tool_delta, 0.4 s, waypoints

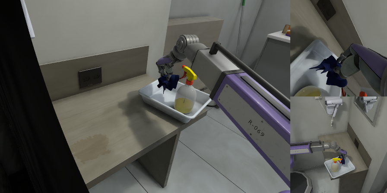R 130 395 800, 21 96 20, -70 0 71, 5, tips 13 32 122, 21 52 120, 3 52 125, -13 48 120, -28 50 106. Camera 534, 5 54 84, 100 -9 0

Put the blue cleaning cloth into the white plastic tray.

R501508587507493522495t509547471i497474486m503482489r500500500l500500500
